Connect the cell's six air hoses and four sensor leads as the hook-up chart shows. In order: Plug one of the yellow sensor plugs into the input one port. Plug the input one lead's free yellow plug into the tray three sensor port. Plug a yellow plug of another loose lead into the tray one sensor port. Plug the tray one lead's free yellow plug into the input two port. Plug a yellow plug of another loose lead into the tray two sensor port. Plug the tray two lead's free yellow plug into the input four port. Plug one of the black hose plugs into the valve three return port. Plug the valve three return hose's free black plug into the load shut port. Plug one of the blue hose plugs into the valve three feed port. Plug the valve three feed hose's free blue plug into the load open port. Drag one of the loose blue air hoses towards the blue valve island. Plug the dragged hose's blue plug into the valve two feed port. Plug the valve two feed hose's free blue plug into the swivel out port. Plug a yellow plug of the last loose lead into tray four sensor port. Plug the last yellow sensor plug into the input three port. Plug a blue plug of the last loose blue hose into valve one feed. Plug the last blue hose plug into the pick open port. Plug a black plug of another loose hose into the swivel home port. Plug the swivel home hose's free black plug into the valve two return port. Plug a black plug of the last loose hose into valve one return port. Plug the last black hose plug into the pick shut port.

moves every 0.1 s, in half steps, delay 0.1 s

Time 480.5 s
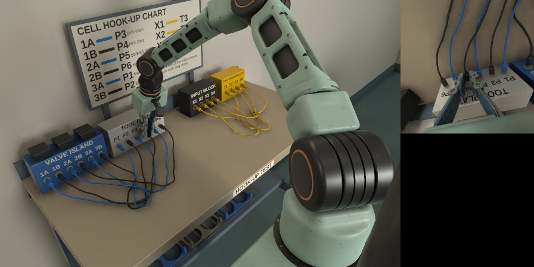C533 R450641471479595523428501431012e529531414

R498504502
hold
hold
R500504500
hold
hold
R500504500500500500512
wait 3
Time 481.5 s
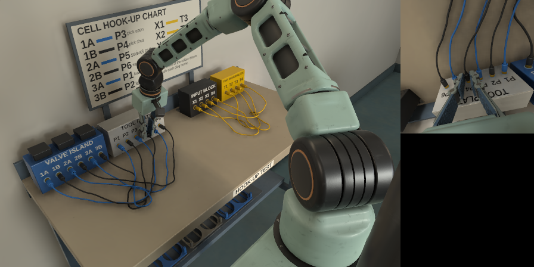C533 R450641471479595523428501431021e529531413

R502496498
R506480494
R512460486
R518440472
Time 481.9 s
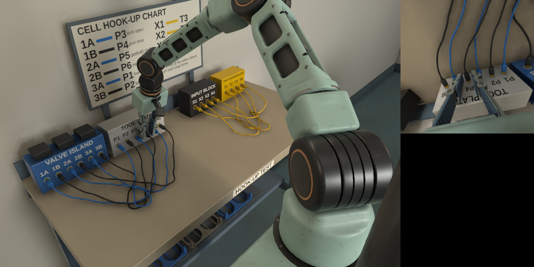C533 R450640470479595523428501431025e529530413

R524430452498500498505
R532422428e540426452
R538426408496500498500
R540434398494498498500
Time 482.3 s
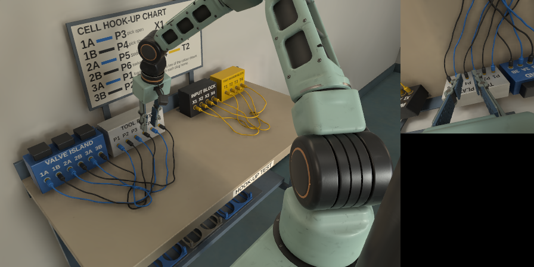C533 R455625460480595523428501431030e536516404

R538440394494498496500
R538442392
R538444394494500496500e534440414
R536448404e532450416
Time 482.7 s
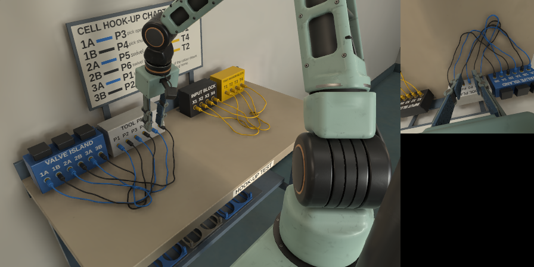C533 R464611437481596521428501430030e544498386

R532454414e526456414
R526462426496500498500e516466422
R520470442e510476432
R514480458e504484446
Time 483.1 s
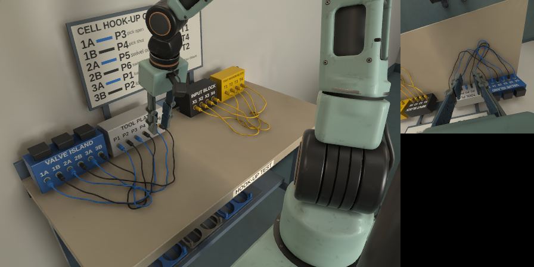C533 R471600416482596520428501431030e550487363

R510486472e500490462
R504492486e500496484
Re500500498
hold
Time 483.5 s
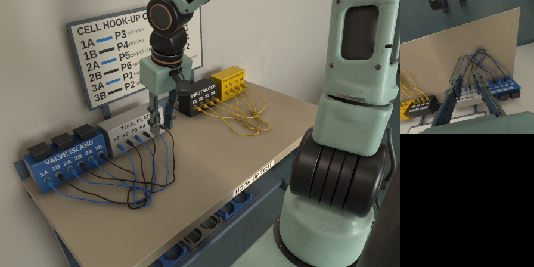C533 R473597411482597519428500431030e550485357

R500500502498500500500
hold
hold
hold
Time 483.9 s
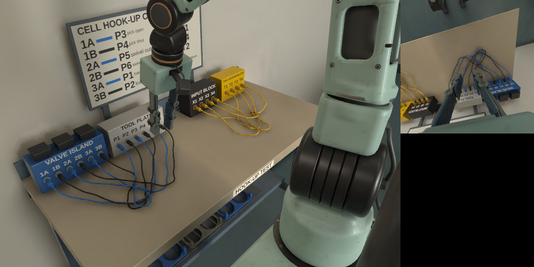C533 R473597411482597518428500430030e550485358

hold
hold
hold
hold
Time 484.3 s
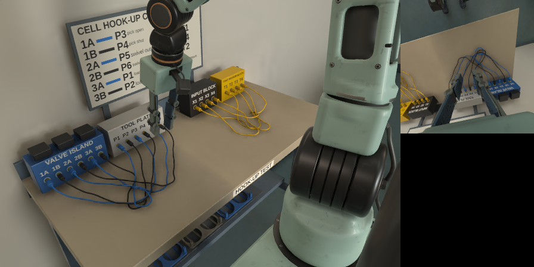C533 R473597411482597518428500430030e550485358

hold
hold
hold
hold
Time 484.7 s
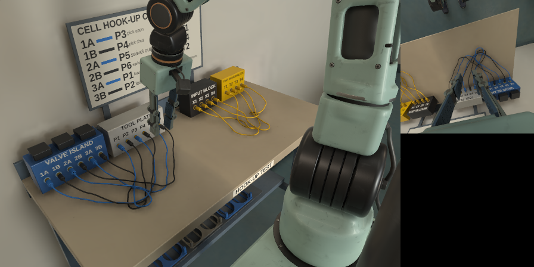C533 R473597411482597518428500430030e550485358

done
